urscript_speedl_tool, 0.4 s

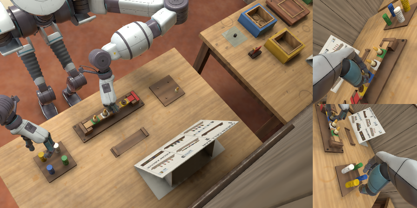R -307 1316 438, 0 95 -32, 97 -7 -23, 47, tips 21 24 153, 29 91 155, 6 92 154. L -18 1367 689, 29 96 2, -22 5 98, 7, tips 21 -42 153, 30 -70 154, 6 -69 154. Base. Camera 1449, 12 88 46, 99 -14 0

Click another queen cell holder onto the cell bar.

speedl(in_tool([0.000, 0.000, 0.000, 0.00, 0.00, 0.00]), a=5) # right
rq_move(154) # right
set_thumb([0.000, 0.000, 0.000]) # right
set_index([0.000, 0.000, 0.000]) # right
set_middle([0.000, 0.000, 0.000]) # right
speedl(in_tool([-0.003, -0.002, -0.010, 0.00, 0.00, 0.00]), a=5) # left
rq_move(242) # left
set_thumb([-0.001, 0.037, 0.010]) # left
set_index([0.001, -0.019, 0.007]) # left
set_middle([-0.002, -0.014, 0.005]) # left
set_base([0.000, 0.000, 0.000])
